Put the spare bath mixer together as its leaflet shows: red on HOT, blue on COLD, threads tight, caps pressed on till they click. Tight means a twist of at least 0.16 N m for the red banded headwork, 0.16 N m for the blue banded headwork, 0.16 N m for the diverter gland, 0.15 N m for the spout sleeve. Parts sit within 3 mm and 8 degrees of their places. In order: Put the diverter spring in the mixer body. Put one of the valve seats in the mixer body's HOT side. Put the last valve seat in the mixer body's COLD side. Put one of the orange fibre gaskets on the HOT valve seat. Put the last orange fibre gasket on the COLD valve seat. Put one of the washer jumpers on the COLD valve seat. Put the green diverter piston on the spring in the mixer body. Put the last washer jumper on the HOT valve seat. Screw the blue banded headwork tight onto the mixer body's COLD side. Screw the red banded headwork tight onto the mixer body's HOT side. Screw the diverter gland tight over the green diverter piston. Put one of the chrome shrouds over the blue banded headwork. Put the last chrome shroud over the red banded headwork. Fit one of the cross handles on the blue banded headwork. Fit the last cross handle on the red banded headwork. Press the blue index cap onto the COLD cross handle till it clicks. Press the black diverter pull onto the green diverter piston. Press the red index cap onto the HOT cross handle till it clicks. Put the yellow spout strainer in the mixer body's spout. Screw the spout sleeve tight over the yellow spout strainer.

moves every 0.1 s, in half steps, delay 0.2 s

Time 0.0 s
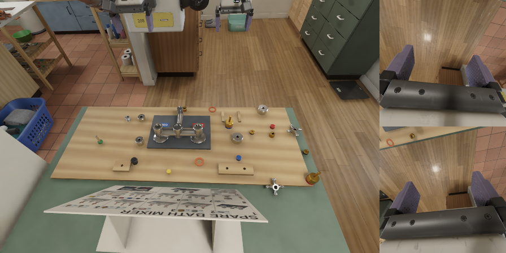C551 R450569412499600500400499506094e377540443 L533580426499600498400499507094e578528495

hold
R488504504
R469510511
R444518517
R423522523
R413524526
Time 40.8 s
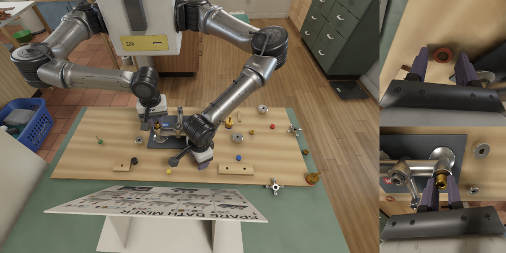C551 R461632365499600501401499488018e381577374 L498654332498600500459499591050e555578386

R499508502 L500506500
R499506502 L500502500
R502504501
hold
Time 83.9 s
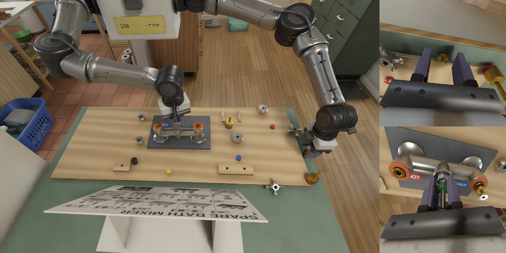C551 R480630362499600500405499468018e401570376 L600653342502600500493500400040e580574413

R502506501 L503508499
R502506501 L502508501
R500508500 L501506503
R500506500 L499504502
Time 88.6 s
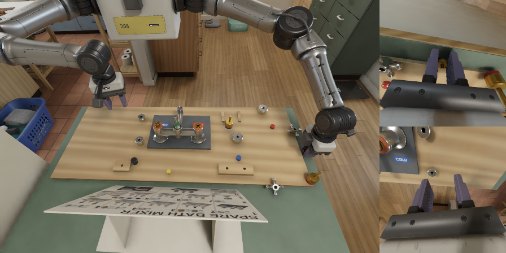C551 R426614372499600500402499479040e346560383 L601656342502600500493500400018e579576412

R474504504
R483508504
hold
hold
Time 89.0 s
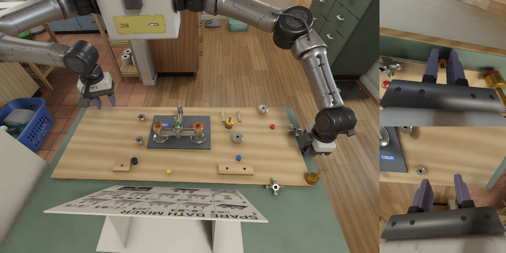C551 R417615374499600500402499480040e338559387 L601656342502600500493500400018e579575412

hold
hold
L498496499
L498490499
L500480500
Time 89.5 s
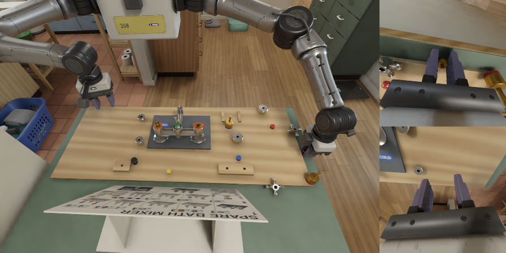C551 R416616374499600501402499480040e337559387 L601656342502600500493500400018e579575412

R500500500 L502472501
L500464500
L496456500
L488446502
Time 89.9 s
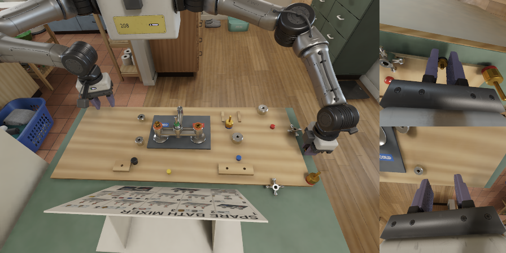C551 R416616374499600501402499480040e337559387 L601652342502600500493500400018e580573413

L481438503
L467438506500502500500
L456442507502508501500
L444448509502516501500e513472521
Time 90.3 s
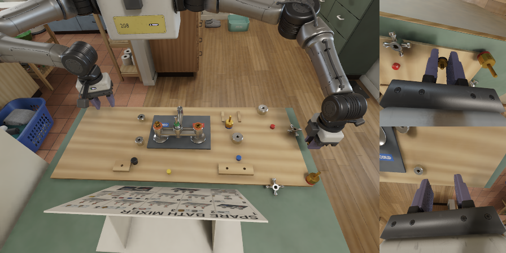C551 R416616374499600501402499480040e337559387 L599641342502600500493500400018e583568417

L440456509499524502500
L436464512499530502500
L434470513502534501500
L434476512502534501500
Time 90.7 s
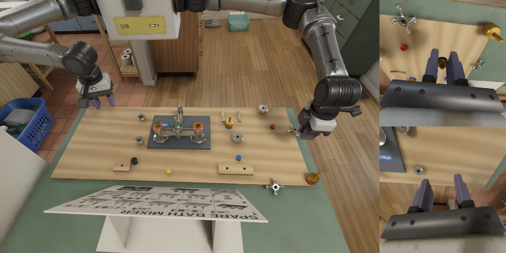C551 R416616374499600501402499480040e337560387 L588629344502600499482499402018e586563422

L437480511502534501500
L442482510500536500500
L444484509499536502500
L444486509501536503500
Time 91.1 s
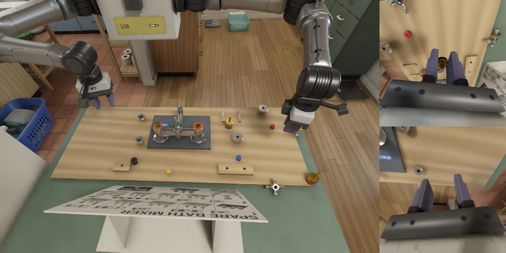C551 R416616374499600501402499480040e337559387 L574624346502600499458500409018e587561424

L444488509502536501500e495490491
L444490509500536500500e494486489
L445492507500536500500e496492490
L445494507500536500500
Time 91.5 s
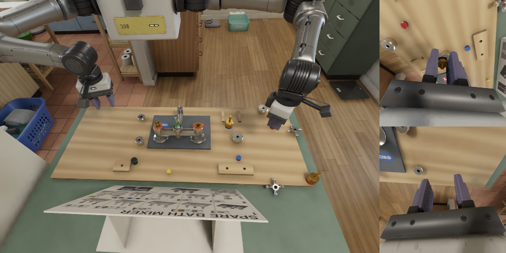C551 R416616374499600501402499480040e337559387 L561620348501600499435500424018e587560423

L445496507500534500500
L444498509502534501500
L443496511501536503500
L443498511499536502500
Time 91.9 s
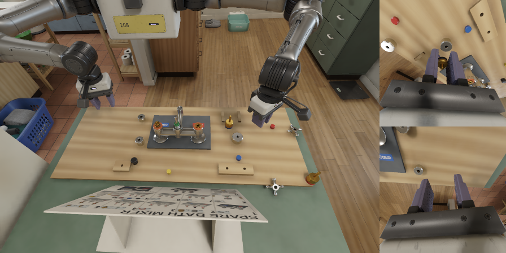C551 R416616374499600501402499480040e337559387 L549619349501600498417500444018e585559420

L443500511500536500500
L442502510500536500500e483492473
L440502509500534500500
L438502509500534500500
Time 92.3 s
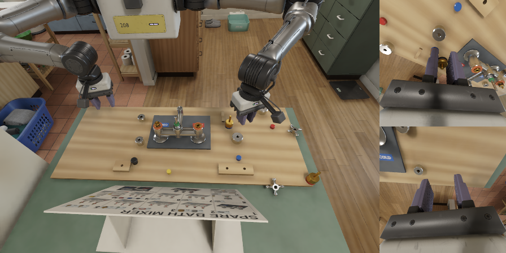C551 R416616374499600501402499480040e337559387 L537619351500600498405500468018e583559417

L433506511502536501500
L430510512502534501500
L430514512499532502500
L433516511499526502500
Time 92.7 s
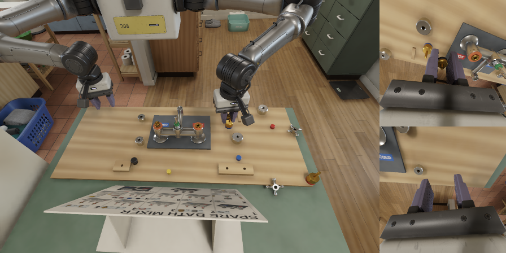C551 R416616374499600501402499480040e337559387 L523620353500600499400500495018e579558410

L437518511500518500500e470500464
L446520510
L456522507500502500500
L469524507
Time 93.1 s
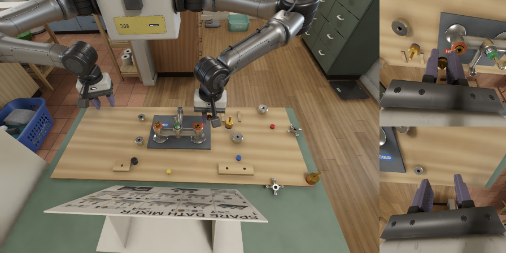C551 R416616374499600501402499480040e337560387 L508623355499600499401499514018e572559402

L479524504
L488520502
L496516500
hold
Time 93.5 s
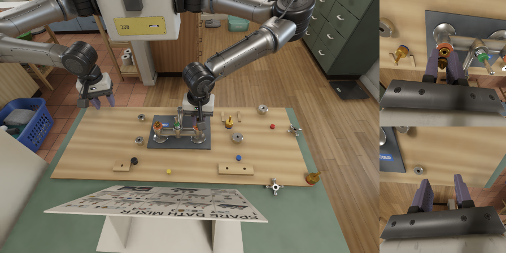C551 R416616374499600501402499480040e337560387 L500628356499600499401500515018e568561397

hold
hold
L501502498
L501506498
L500508500
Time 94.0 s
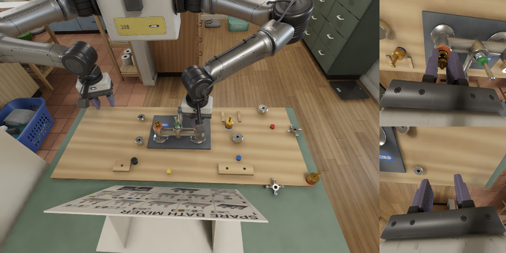C551 R416616374499600501402499480040e337560387 L500630356499600499401499515018e567562396

L500508500
L500508500
L500508500
L500508500
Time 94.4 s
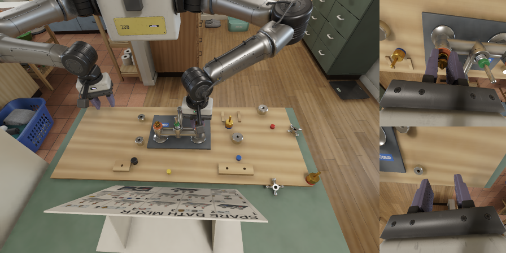C551 R416616374499600501402499480040e337560387 L500632356499600499401500515018e567563396

hold
hold
L498500499
hold
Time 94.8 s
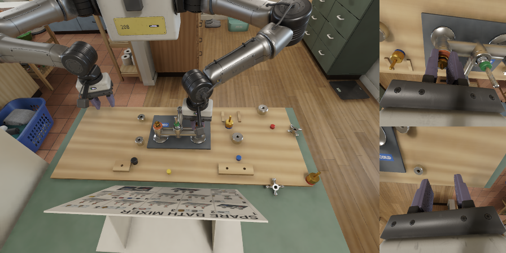C551 R416616374499600501402499480040e337560387 L500633356499600499401500515018e567563396

L500500500
L500500500500500500528
R491502501500492500500
R482502501500484500500 L500500500
R470504500500476500500
